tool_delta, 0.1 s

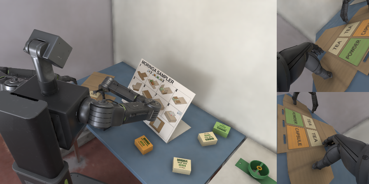R -198 891 1086, -3 100 9, -39 -10 92, 70, tips 14 -2 105, 18 81 105, 3 81 105, -10 81 102, -23 80 90. L -415 886 1153, 16 97 18, -65 24 -72, 69, tips 11 1 104, 18 -80 105, 3 -81 105, -10 -82 102, -23 -81 90. Base. Camera 1709, 2 62 79, 100 -4 0

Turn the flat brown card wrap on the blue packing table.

R499499503499500500500t497501500i500500500m500500500r500500500l500502499 L500502505501500499509t506508498i500499501m500500500r500500500l500499499 B500500500
